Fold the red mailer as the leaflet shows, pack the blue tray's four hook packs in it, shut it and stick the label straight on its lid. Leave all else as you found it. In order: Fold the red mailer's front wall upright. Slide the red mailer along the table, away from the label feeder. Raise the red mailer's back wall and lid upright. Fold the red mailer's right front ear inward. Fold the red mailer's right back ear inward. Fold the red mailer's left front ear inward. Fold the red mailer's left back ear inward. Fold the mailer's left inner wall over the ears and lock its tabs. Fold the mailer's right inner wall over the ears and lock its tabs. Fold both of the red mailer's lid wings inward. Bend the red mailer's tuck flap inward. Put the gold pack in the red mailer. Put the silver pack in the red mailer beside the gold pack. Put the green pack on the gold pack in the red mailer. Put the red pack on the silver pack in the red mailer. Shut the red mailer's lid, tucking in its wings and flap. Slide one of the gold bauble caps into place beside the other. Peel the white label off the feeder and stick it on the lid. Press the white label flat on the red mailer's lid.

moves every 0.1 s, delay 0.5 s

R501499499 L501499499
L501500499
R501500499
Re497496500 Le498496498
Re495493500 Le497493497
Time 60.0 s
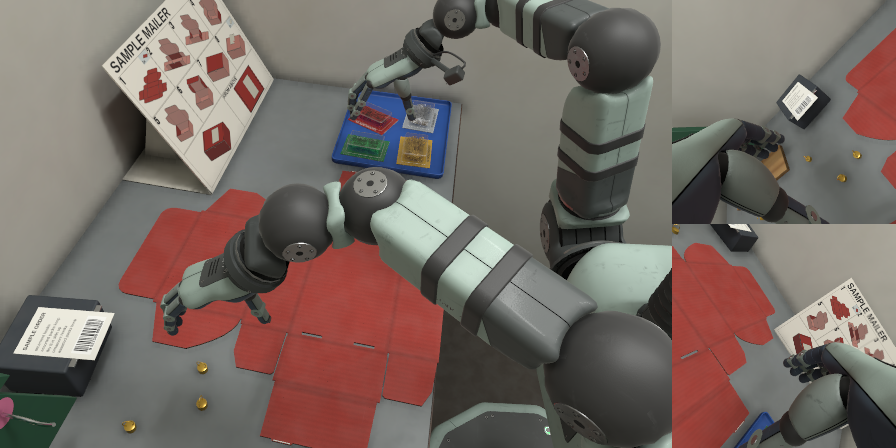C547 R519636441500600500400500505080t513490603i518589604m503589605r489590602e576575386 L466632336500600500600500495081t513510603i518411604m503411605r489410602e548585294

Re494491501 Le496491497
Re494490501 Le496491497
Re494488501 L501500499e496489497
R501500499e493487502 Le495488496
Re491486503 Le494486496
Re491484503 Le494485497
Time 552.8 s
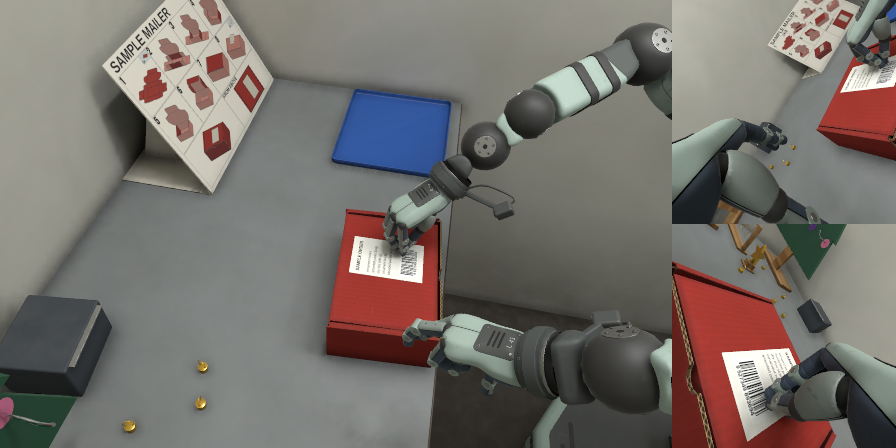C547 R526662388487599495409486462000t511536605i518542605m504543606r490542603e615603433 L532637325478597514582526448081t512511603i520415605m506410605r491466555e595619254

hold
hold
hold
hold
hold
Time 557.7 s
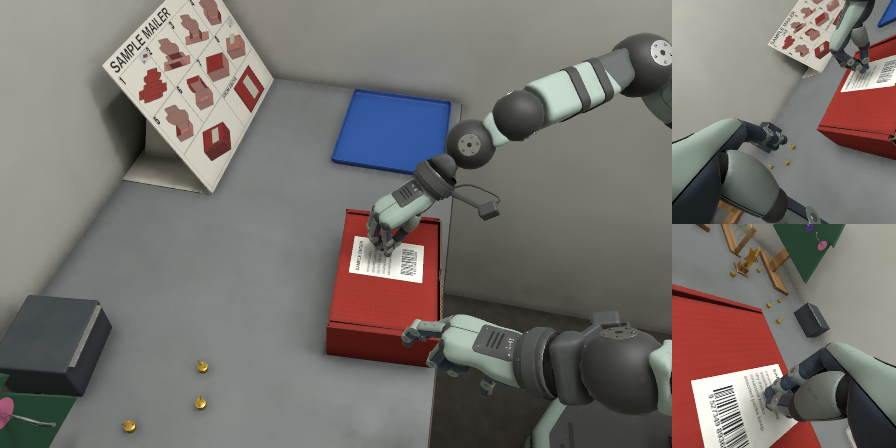C547 R520659385487599495409486462000t511536605i518542605m504543606r490542603e612602427 L531637324478597514582526448081t512511603i520415605m506410605r491466555e595618254

R501509501
R501511501
R501513501
R501514501
hold
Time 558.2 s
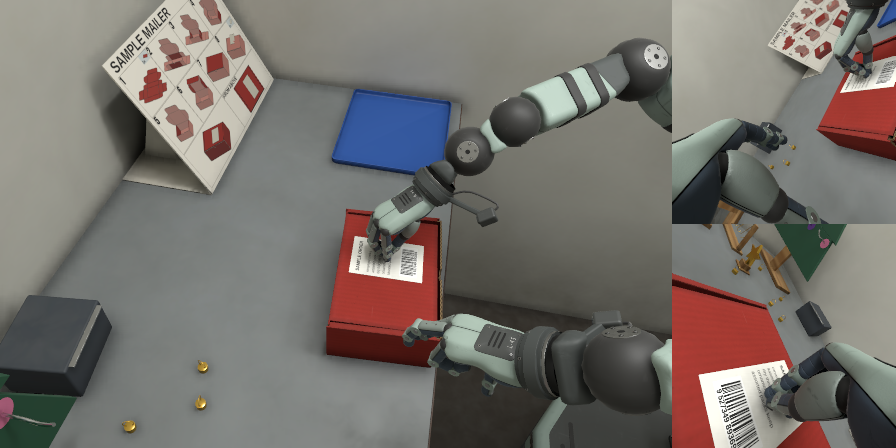C547 R520662385486599494409485462000t511537604i518542605m504543606r490542603e611605428 L532637324478597514582526448081t512511603i520415605m506410605r491466555e595619254

hold
hold
hold
hold
hold
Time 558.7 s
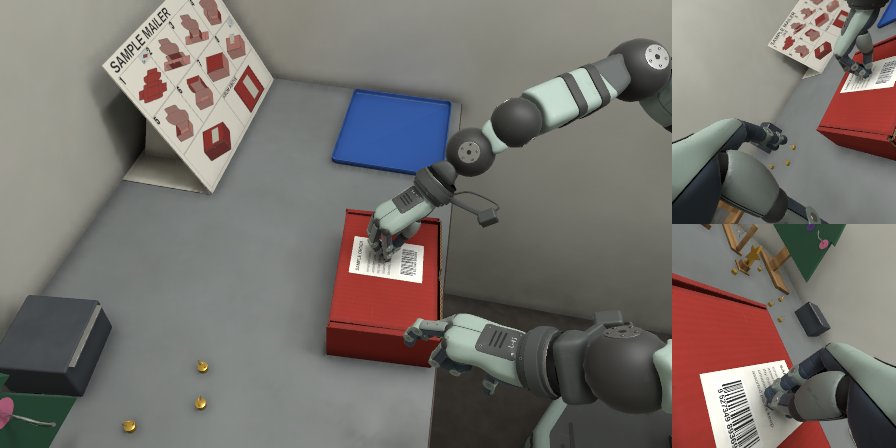C547 R520662385486599494409484462000t511538604i518542605m504543606r490542603e611605428 L532637325478597514582526448081t512511603i520415605m506410605r491466555e595619255

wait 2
R500506501t503506498i499496499m500497499
R500499501t503511496i499494498m500496498
R501491501t503512495i499493497m500495497
R502484502t503514494i499492496
R508480509500501501500t503507497i499496498m500499498r500503500
R513481518500502500500t502502499i500498499m501499499r500501500
R515483523500503500500t502493501i500504500m500504500r500505500
R516484524500503500500t502496501i500502500m500501500r500502500
R516483524500503500500t502493501i500505500m500504500r500505500
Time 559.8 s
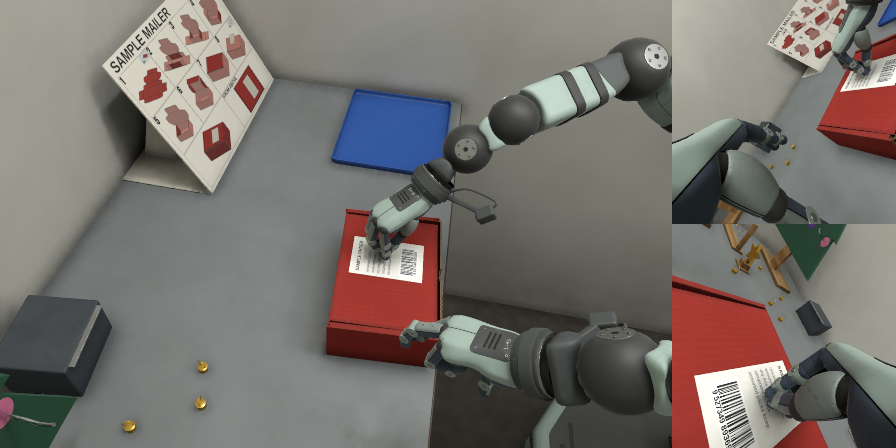C547 R520659385487599495409486462000t511539604i518542605m503542605r490542603e612603427 L531637325478597514582526448081t512511603i520415605m506410605r491466555e595619254

R516482524500503500500t501497500i500502500m500501500r500501500
R517484525500503500500t500495500i500504500m500504500r500504500
R518486528500504500500t500499500i500501500m500501500r500501500
R518487528499504501500t500496500i500504500m500504500r500504500e517499521
R518487527499504501500t500498500i500502500m500502500r500501500
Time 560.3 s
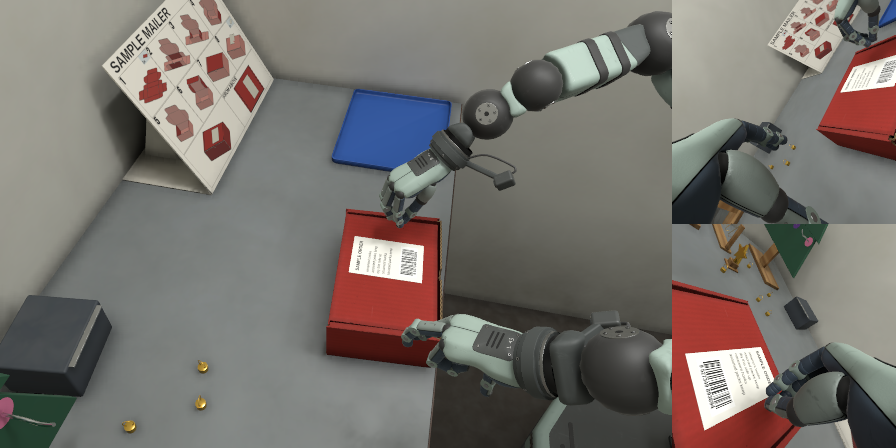C547 R527649397486599496407486466000t512534604i518545605m503545605r489546603e620597437 L531637325478597514582526448081t512511603i520415605m506410605r491466555e595619254

R518489527500503501500t500495500i500505500m500505500r500505500
R518490528500503500500t500499500i500501500m500501500r500501500
R518489529500504500500t500496500i500504500m500504500r500504500
R517489530500504501500t500498500i500501500m500501500r500501500
R518490530500504501500t500495500i500505500m500505500r500505500
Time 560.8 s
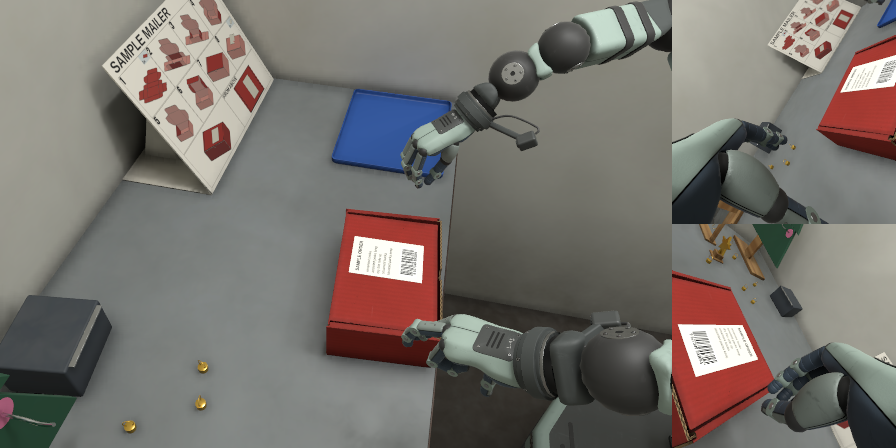C547 R536642411485599496405484473008t512529604i518550605m503550605r489550603e631594448 L531637325478597514582526448081t512511603i520415605m506410605r491466555e595618254

R517491528500503501500t500493500i500507500m500507500r500507500
R511494517t500490500i500510500m500510500r500510500
R505498505500501500500t500489500i500511500m500511500r500510500
Rt500488500i500511500m500511500r500511500
R500499499t500488500i500512500m500512500r500512500
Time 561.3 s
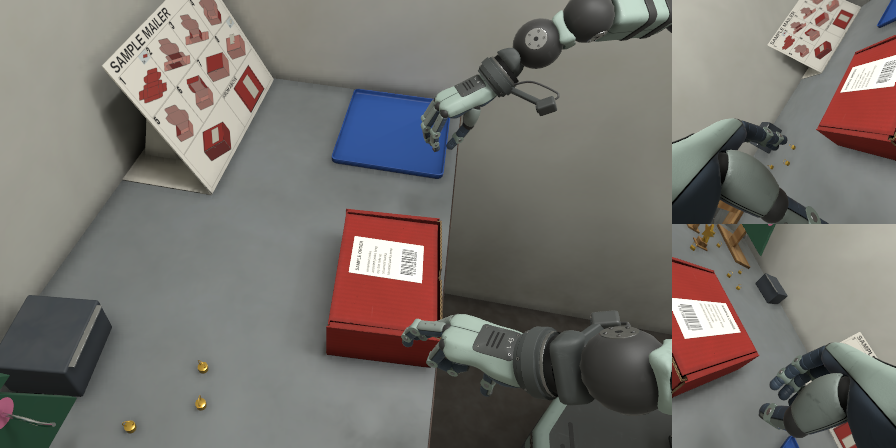C547 R546636427483599497404483480016t512525604i518553605m503554605r489554603e643593456 L531637325478597514582526448081t512511603i520415605m506410605r491466555e595619254

Rt501488500i500512500m500512500r500512500
Rt501488500i500512500m500512500r500512499
Rt500488500i500511500m500511500r500512499
Rt500488499i500510500m500511500r500512500
Rt500491499i500509499m500509500r500507500
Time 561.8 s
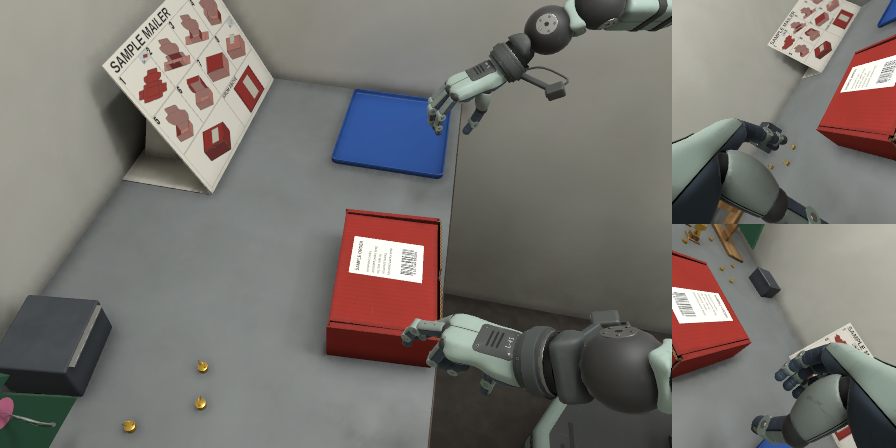C547 R548635431483598497403482482047t512510605i518569605m503569605r489569603e646593458 L531637325478597514582526448081t512511603i520415605m506410605r491466555e595619254

Rt500494499r500506500
hold
hold
hold
hold
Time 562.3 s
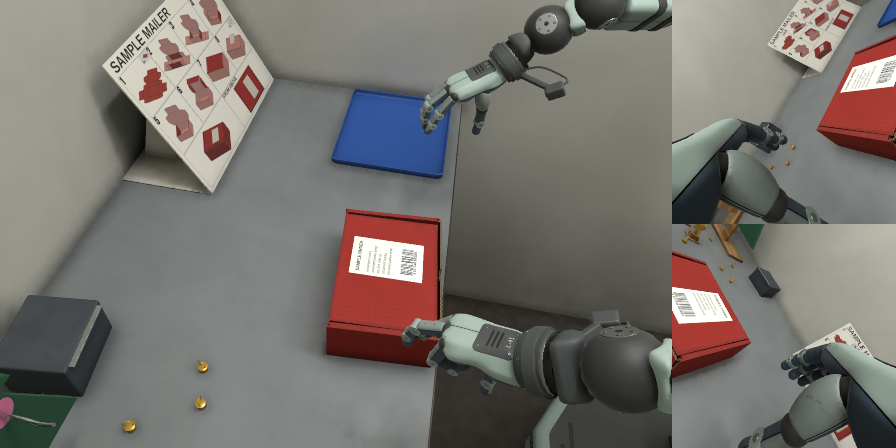C547 R548635431483598497403482482080t513492604i518587605m503587605r489587602e646593458 L531637325478597514582526448081t512511603i520415605m506410605r491466555e595619254

hold
hold
hold
hold
hold
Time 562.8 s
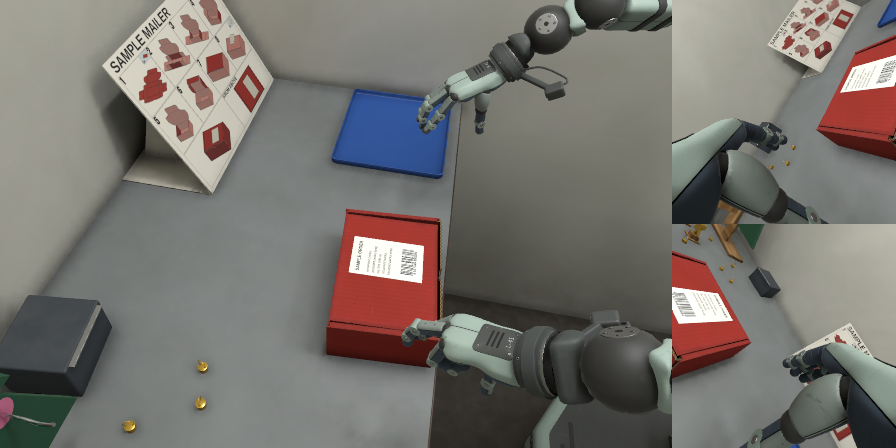C547 R548635431483598497403482482080t512489603i518588605m503589605r489590602e646593458 L531637325478597514582526448081t512511603i520415605m506410605r491466555e595619254

hold
hold
hold
hold
hold
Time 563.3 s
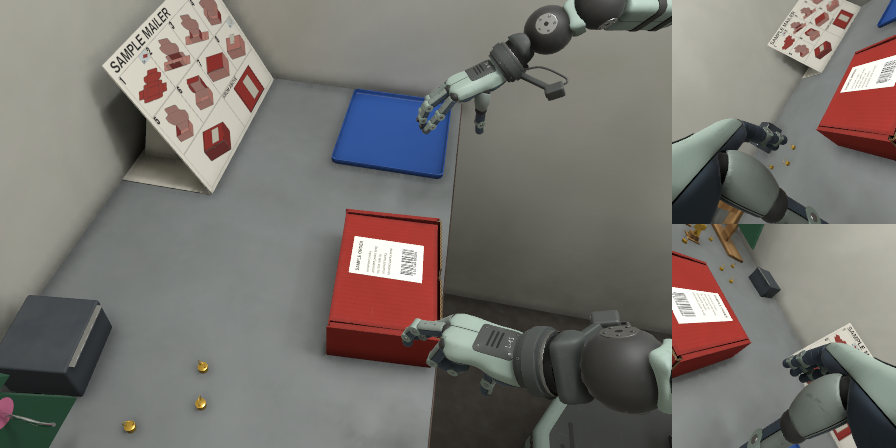C547 R548635431483598497403482482080t512489603i518588605m503589605r489590602e646593458 L531637325478597514582526448081t512511603i520415605m506410605r491466555e595619254

done
